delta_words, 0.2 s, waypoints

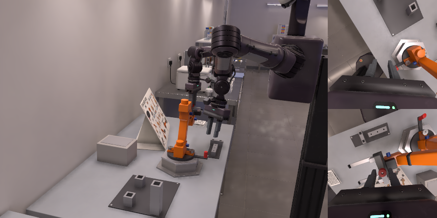R 178 462 1647, -1 100 -5, -50 -5 -87, 35. L 231 482 1250, -14 98 -11, -63 0 78, 32. Base. Camera 1525, 1 29 96, 100 -4 0

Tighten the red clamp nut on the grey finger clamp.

R right 0 tipaway 0 L right 0 B500500500
